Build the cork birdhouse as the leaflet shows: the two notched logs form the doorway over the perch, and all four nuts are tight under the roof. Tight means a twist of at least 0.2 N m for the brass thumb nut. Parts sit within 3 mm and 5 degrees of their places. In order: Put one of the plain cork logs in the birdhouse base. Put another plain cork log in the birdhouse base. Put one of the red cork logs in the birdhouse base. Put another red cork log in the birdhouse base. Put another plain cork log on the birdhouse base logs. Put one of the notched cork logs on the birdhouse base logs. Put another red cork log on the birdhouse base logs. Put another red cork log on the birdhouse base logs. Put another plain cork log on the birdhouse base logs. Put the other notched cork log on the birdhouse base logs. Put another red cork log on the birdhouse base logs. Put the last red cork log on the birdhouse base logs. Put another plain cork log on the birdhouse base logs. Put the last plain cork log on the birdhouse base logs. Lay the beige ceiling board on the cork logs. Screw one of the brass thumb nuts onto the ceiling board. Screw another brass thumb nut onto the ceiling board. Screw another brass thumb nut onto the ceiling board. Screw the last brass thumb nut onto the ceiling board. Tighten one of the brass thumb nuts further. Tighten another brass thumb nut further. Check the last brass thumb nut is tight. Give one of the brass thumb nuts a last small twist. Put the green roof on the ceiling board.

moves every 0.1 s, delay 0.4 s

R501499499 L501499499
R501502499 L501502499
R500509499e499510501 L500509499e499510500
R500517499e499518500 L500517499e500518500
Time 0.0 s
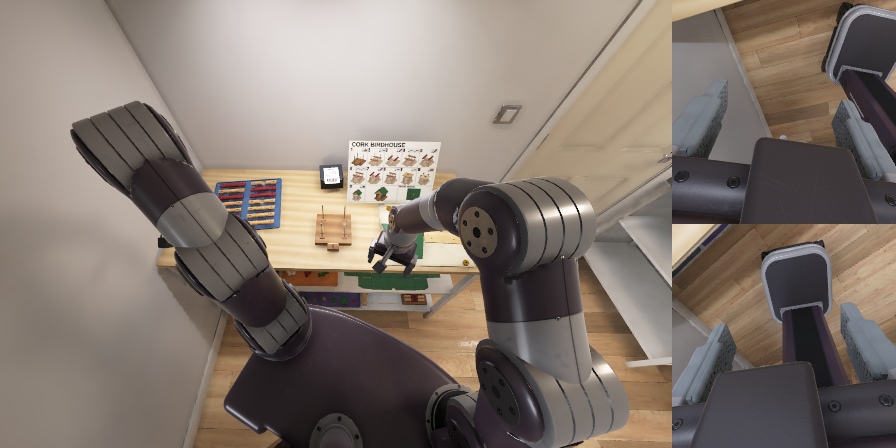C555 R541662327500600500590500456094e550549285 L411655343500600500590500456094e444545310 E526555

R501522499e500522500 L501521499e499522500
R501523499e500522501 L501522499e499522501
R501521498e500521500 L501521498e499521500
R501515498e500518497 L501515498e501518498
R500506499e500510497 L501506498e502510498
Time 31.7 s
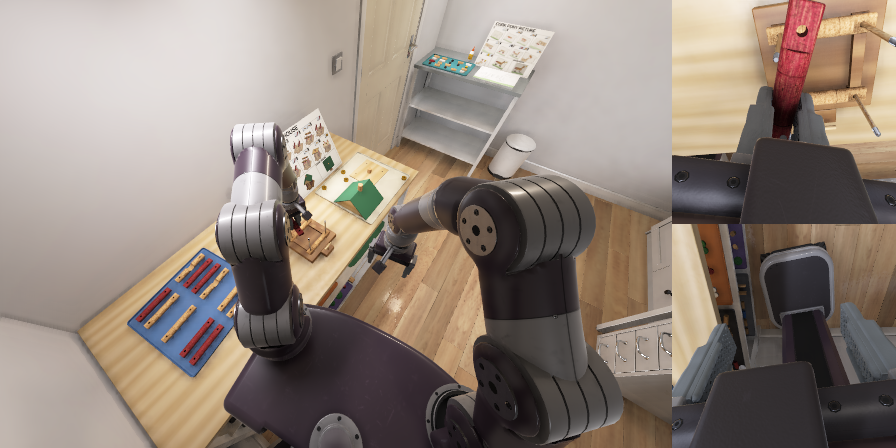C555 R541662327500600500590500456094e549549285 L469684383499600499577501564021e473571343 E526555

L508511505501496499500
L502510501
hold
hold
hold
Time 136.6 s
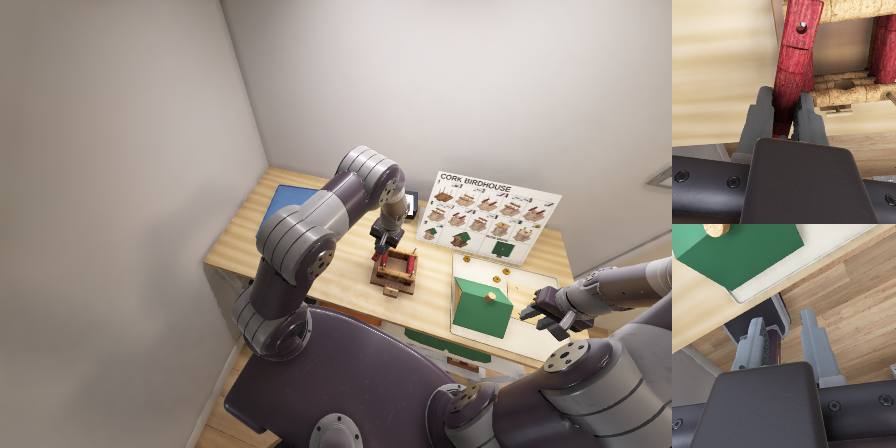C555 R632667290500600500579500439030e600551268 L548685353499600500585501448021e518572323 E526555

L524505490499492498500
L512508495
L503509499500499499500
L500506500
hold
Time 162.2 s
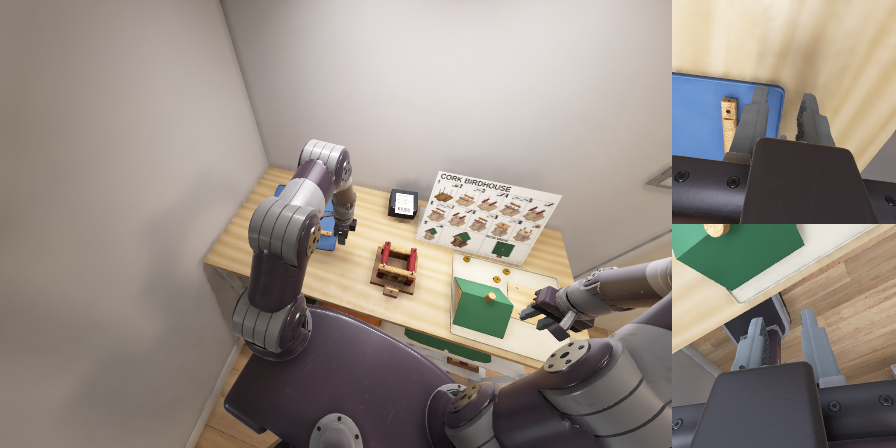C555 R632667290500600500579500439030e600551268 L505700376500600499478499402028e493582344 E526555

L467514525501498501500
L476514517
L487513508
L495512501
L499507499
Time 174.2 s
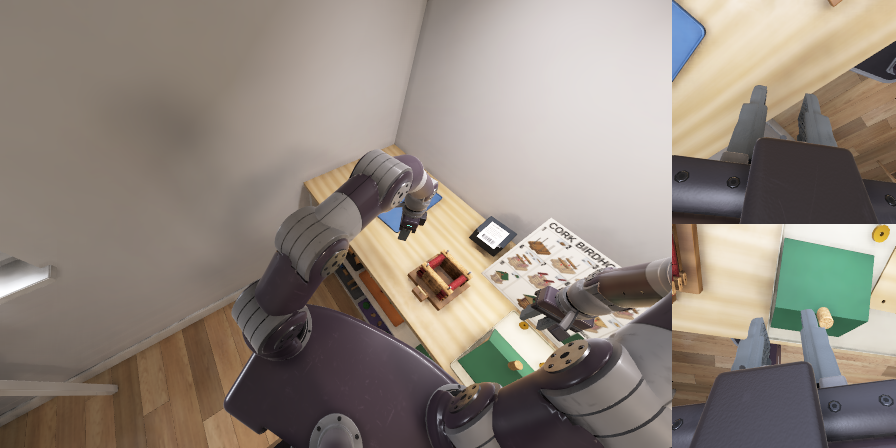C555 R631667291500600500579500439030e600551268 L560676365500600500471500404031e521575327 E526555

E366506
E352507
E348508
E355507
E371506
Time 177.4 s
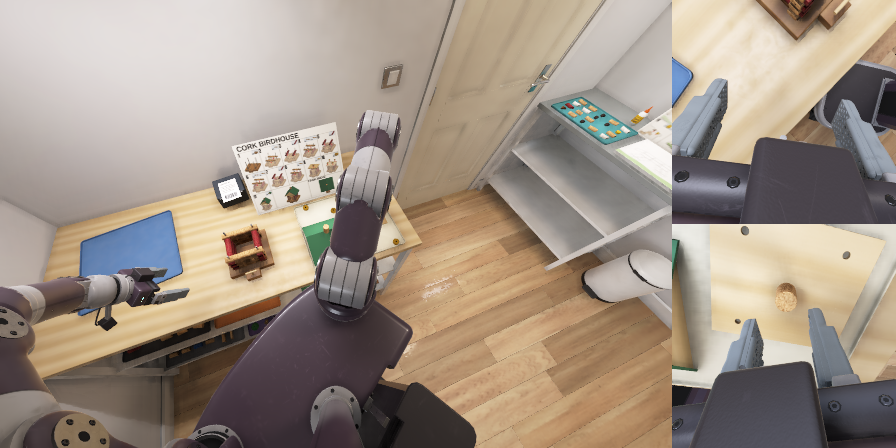C559 R537707396499600499575501566042e528589361 L385672306528588539581500442094e404569253 E448559

hold
R500499499
hold
hold
R499499498
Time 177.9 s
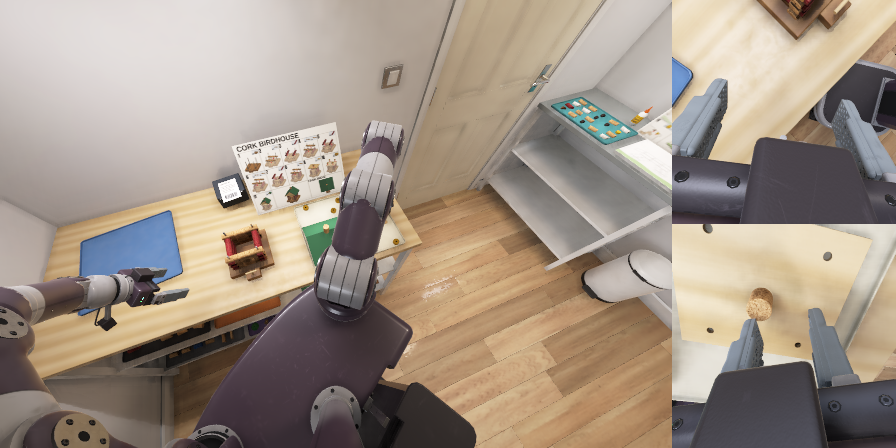C559 R540711397500600500575500566042e530593362 L385672306528588539581500442094e404569253 E448559

hold
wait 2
R488498497
R478497496501500500500
R484497498
hold
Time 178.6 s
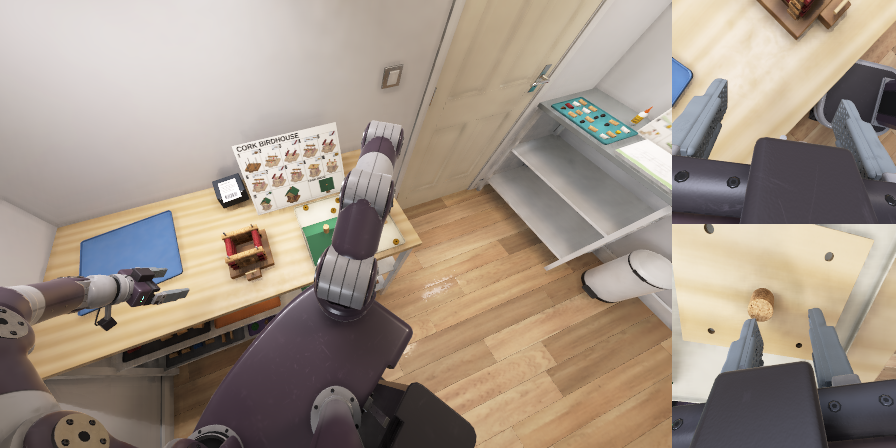C559 R540711397500600500575500566042e530593362 L385672306528588539581500442094e404569253 E448559

hold
hold
hold
R500505499
R500512499
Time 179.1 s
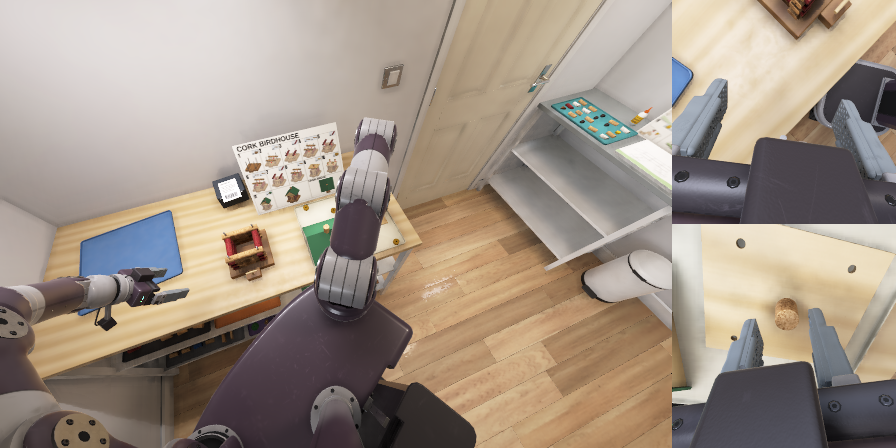C559 R534710396500600500575500566042e526592363 L385672306528588539581500442094e404569253 E448559

R500515499
R501515498
R501510499
R501505499
hold
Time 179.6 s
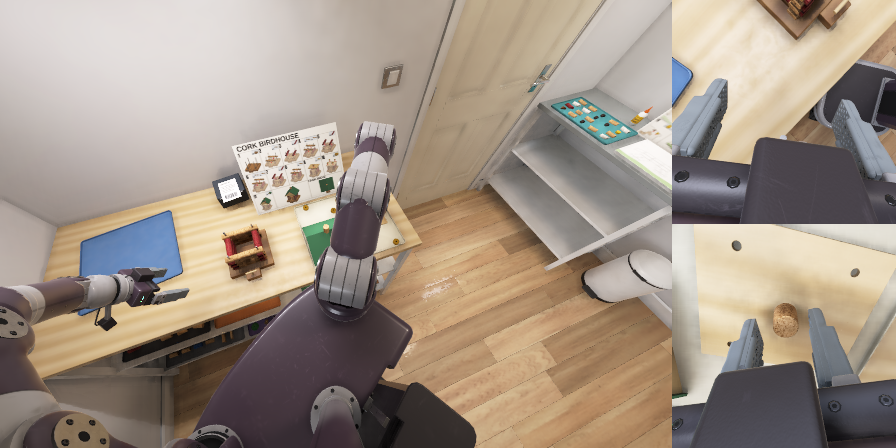C559 R534715396500600500575500566042e526596363 L385672306528588539581500442094e404569253 E448559

hold
R500499499500500500473
R500499499
hold
hold
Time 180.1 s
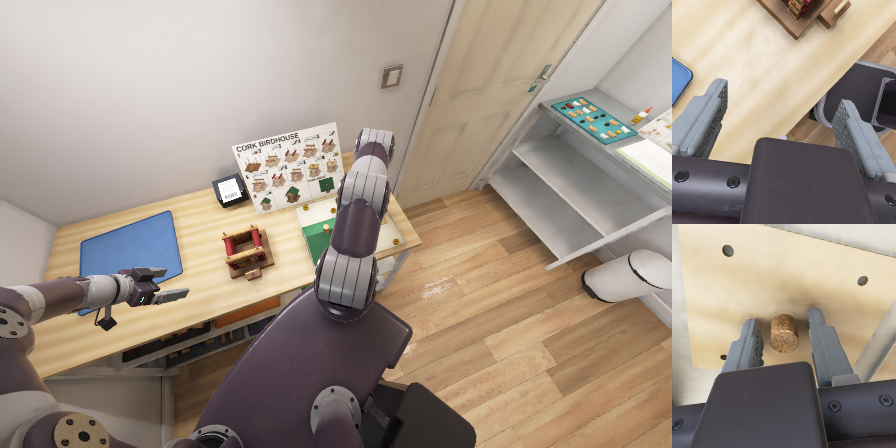C559 R534718396500600500575500566042e526599364 L385672306528588539581500442094e404569253 E448559

R500496498
R498485498
R497473498500500500490
R496463498
R493458497
R486459494
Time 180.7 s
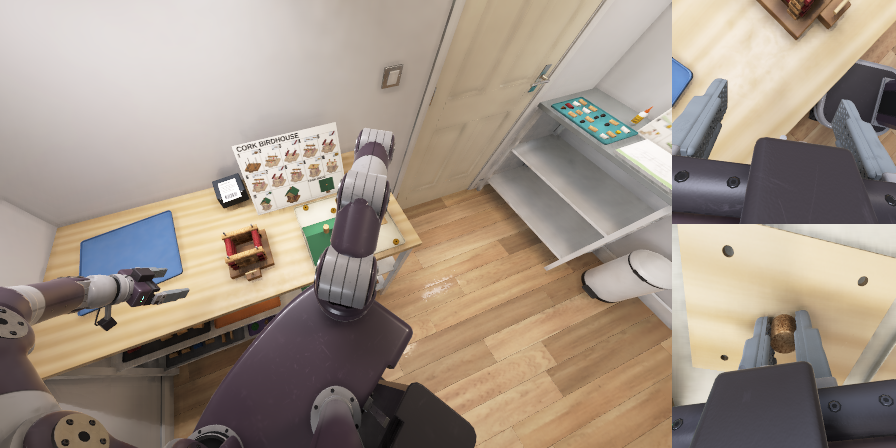C559 R534717396500600500575500566021e526597363 L385672306528588539581500442094e404569253 E448559

R478462491
R471468487
R464474484499499501500
R457482483
R452487483
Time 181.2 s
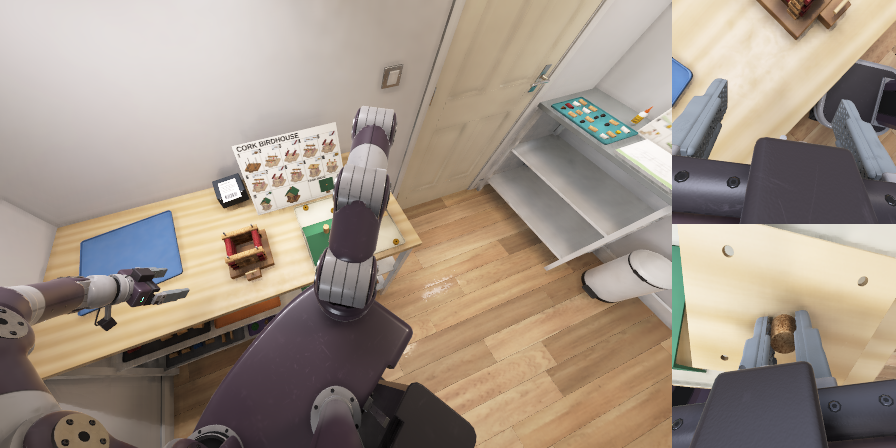C559 R528697395500600501576499566021e521578359 L385672306528588539581500442094e404569253 E448559

R450492481500499501500
R450495479
R451496478
R453496478
R452495478500499501500
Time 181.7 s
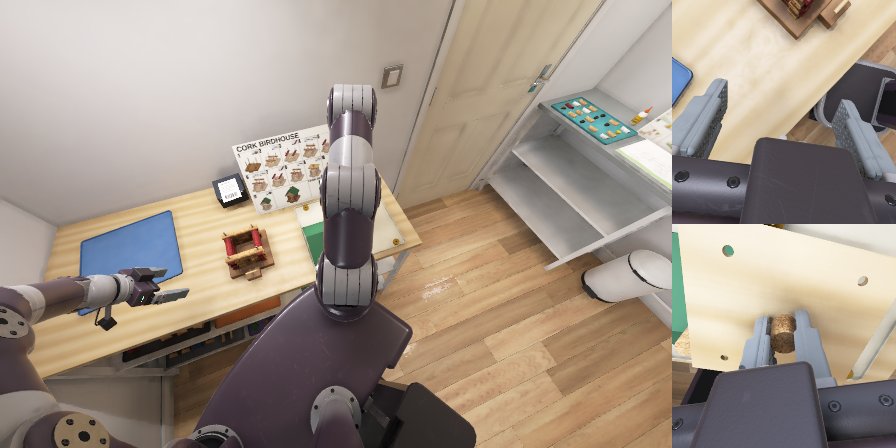C559 R506687386500600500575499566021e505567353 L385672306528588539581500442094e404569253 E448559

R452495477
R451496478
R451497480499499500500
R451497481
R451497480500499501500
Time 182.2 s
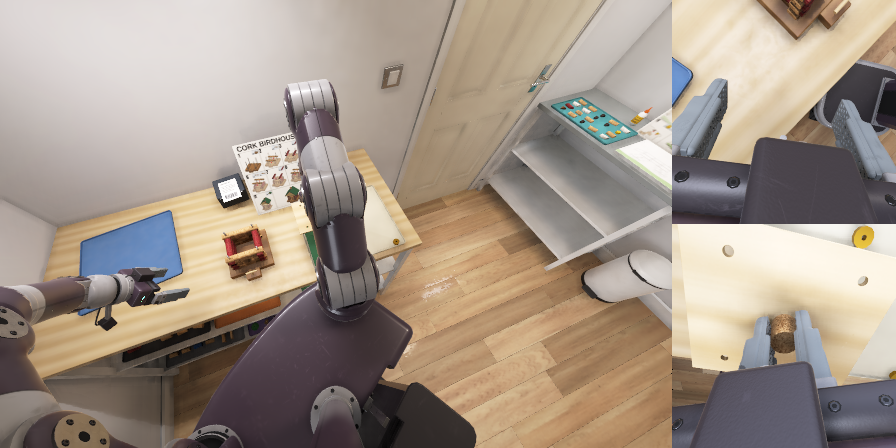C559 R480685375500600501574499567021e487563347 L386672306528588539581500442094e404569253 E448559

R452496480
R452494480
R451494481500499501500
R451496482
R450499481
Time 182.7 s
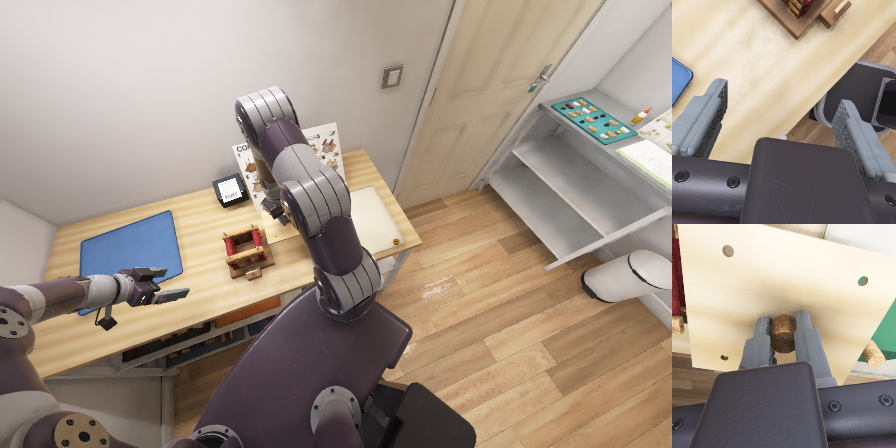C559 R453684364501600501573499568021e470564338 L386672306528588539581500442094e405569253 E448559

R453501480499499501500
R463502484
R474503489
R486506494
R496509498
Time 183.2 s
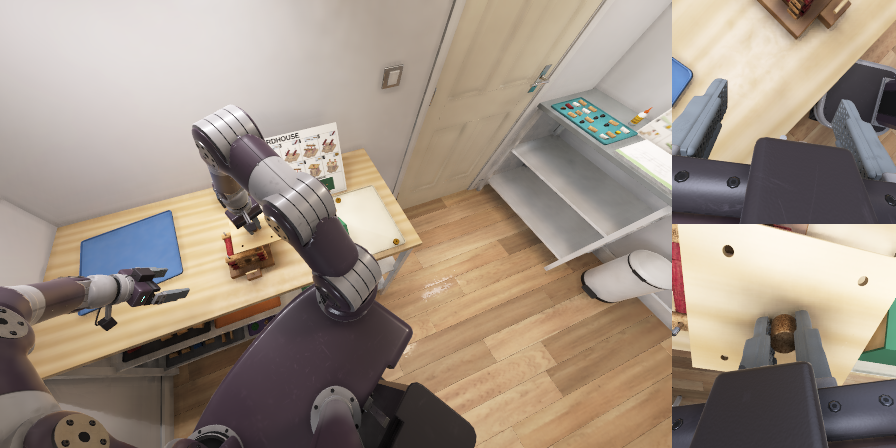C559 R426683354501600501573499569021e456568329 L386672306528588539581500442094e405569253 E448559

R500506499
hold
hold
R502499499
R503500499
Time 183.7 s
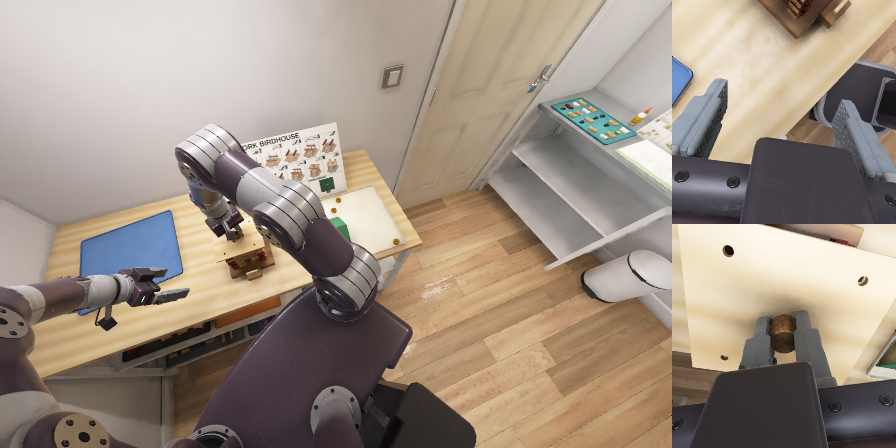C559 R417686351500600500572500569021e451572327 L386672306528588539581500442094e405569253 E448559

R502501499
R502501499
R501502499
R501502498
R501503498
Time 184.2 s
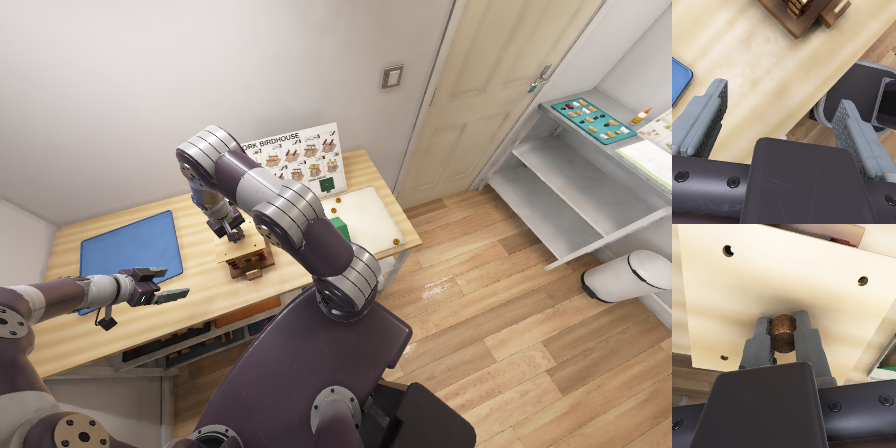C559 R417687351500600500572500569021e451573327 L386672306528588539581500442094e405569253 E448559

R501503499
R500503499
hold
hold
R500501499
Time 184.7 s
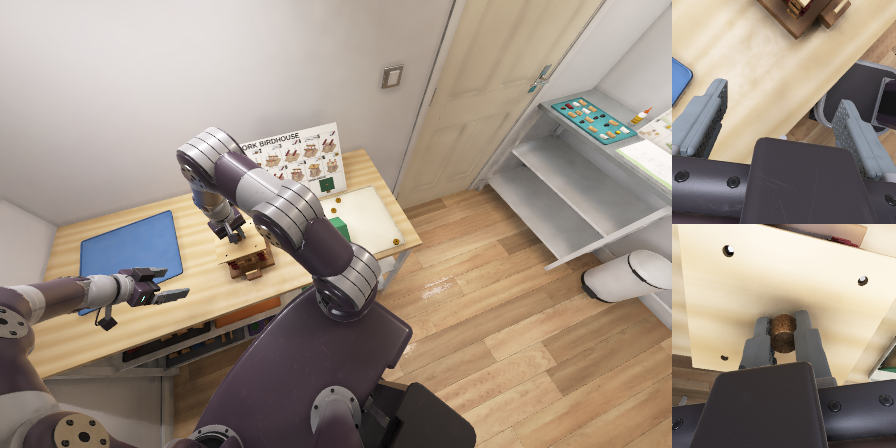C559 R417689350500600500572500569021e451574328 L386672306528588539581500442094e405569253 E448559

R500504499
R500506499
R500506499500500501523
hold
hold
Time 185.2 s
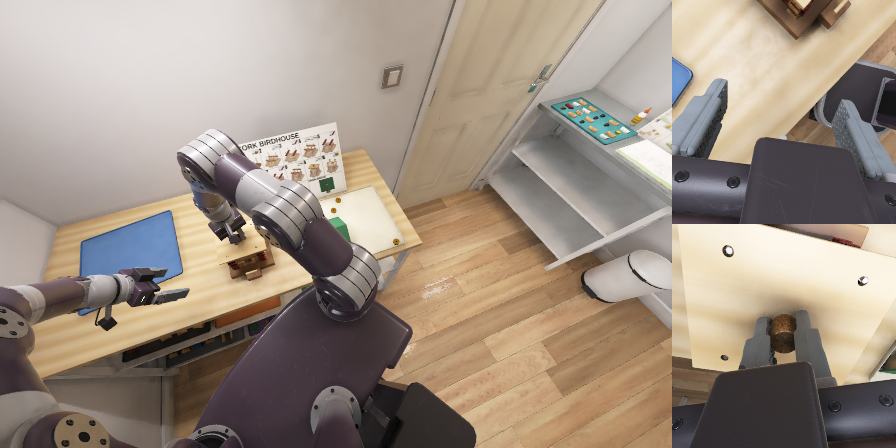C559 R417690350500600500572500569021e450575328 L386672306528588539581500442094e404569253 E448559

hold
R502496499
R506481499500497500500
R512468498500491500500
R528477494500477500500
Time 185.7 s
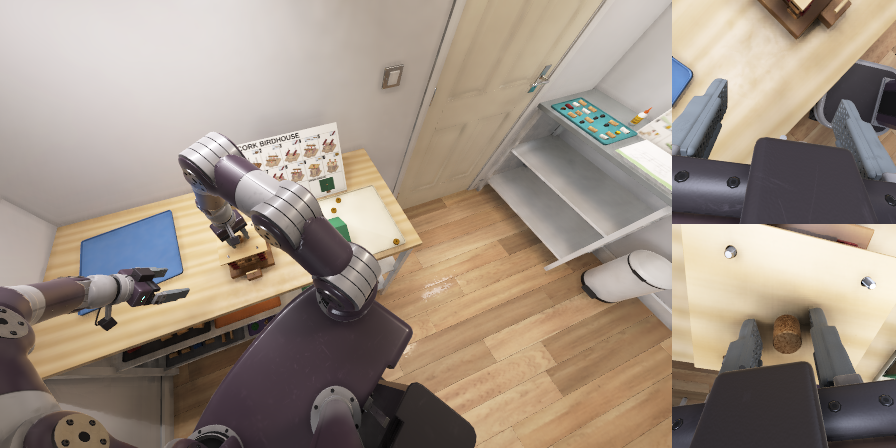C559 R417692350500600500572500569044e450577328 L386672306528588539581500442094e405569253 E448559

R544493491500464500492
R550502492500461500500
R553507493500465499500
R554509493500475499500
R556510493500485499500
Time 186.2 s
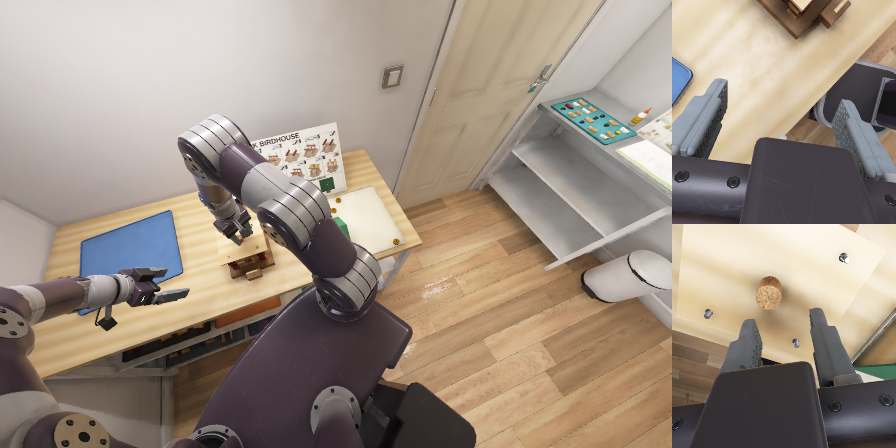C558 R429683348499600500546501589040e458565327 L386672306528588539581500442094e405569253 E448559

R556511494501496499500
R553510496501504499500
R549508498500506500500
R545507498500505500500e524505522 Le500502500
R545507500499500500500
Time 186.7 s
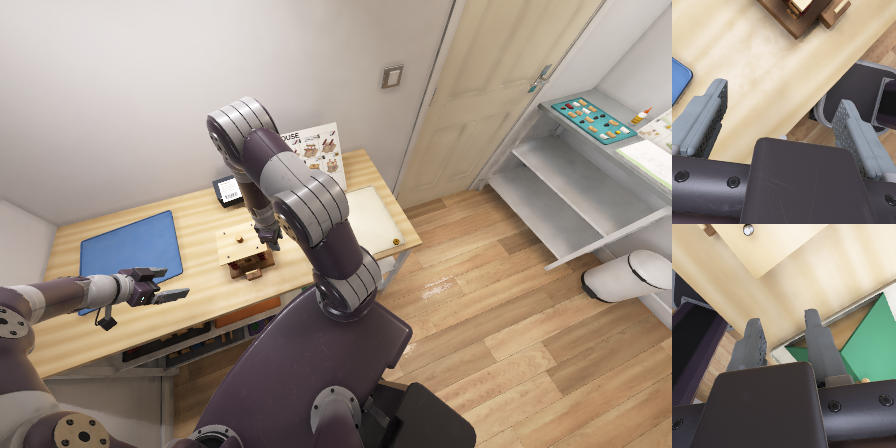C559 R458688345499600500508500600036e469563333 L386672306528588539581500442094e404569253 E448559

R551509501500493499500
R554510500501487499500
R552508502501481499500
R553507504500476499500
R553506506500474499500
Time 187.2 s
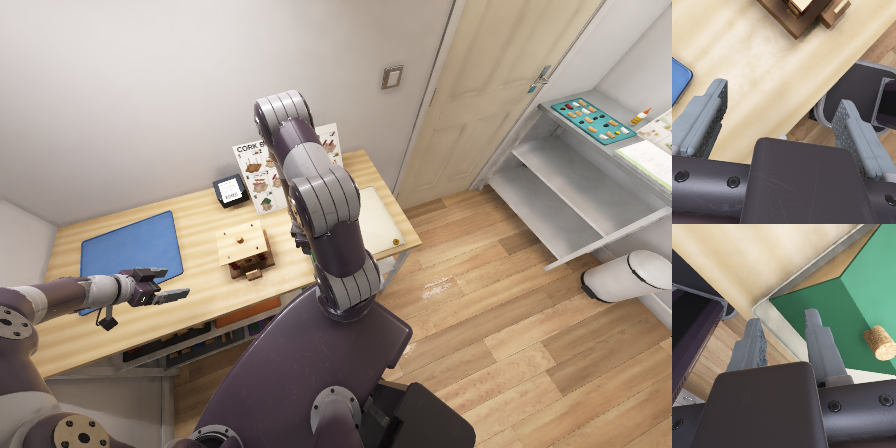C559 R485694344499600500508501600036e486567345 L386673306528588539581500442094e405570253 E448559

R552507509501474499500
R552508512501473499500
R552509513501476498500
R552509513501481498500
R551508513500488499500
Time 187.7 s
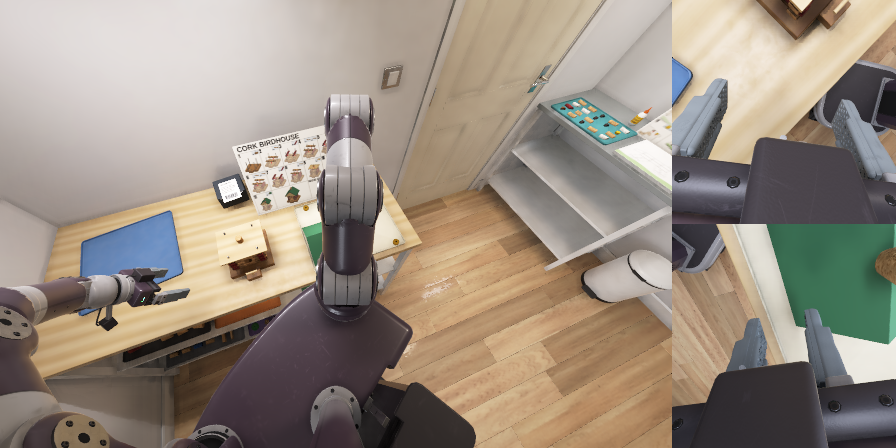C559 R511698347498600499469500595036e509571350 L385673306528588539581500442094e404570253 E448559

R549508514501495499500
R547508515501500499500
R544508515500504500500
R542508515501507500500
R540509512501507499500
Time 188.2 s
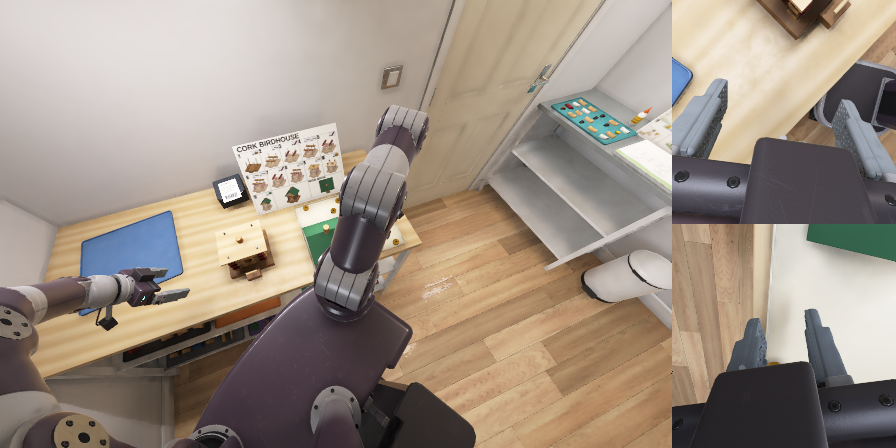C559 R541704355499600499438500579036e538577348 L385673306528588539581500442094e404570253 E448559

R533510508500505499500
R521511504501503499500
R509510501
hold
R500500499
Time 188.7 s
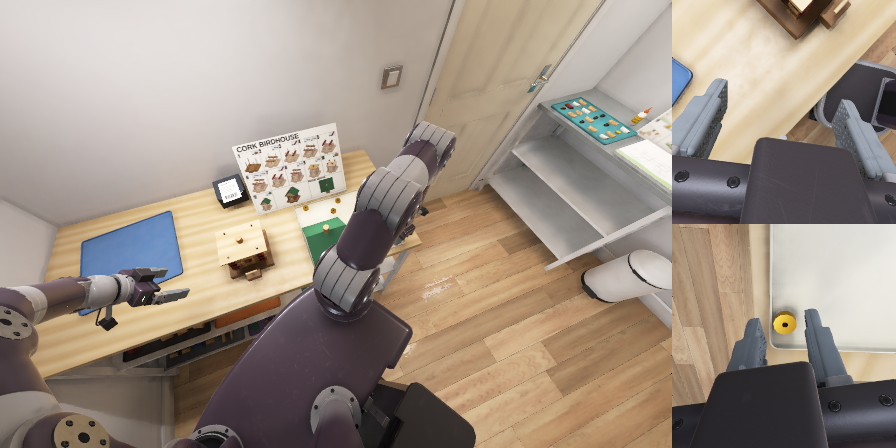C559 R563710362499600499446500584036e551586346 L385672306528588539581500442094e404570253 E448559

hold
hold
R499502501
R497504503
R497507502
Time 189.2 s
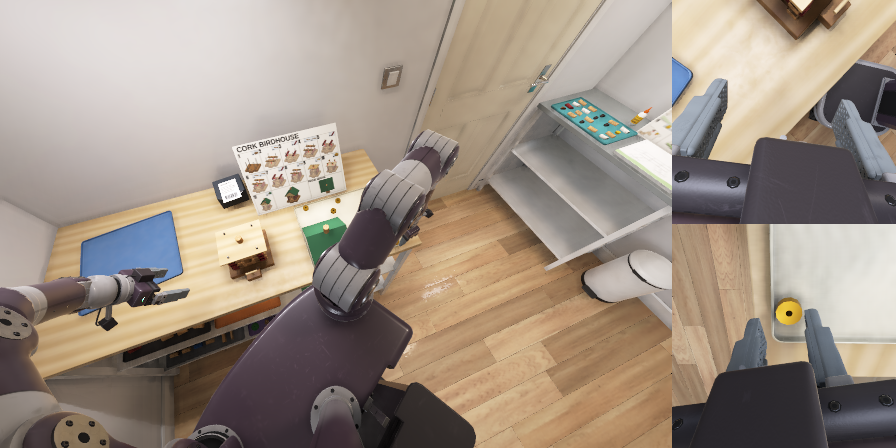C559 R565713362500600500447500585036e553588346 L385673306528588539581500442094e404570253 E448559

R499510500
R500511499
R500511498
R500508498
R500504498
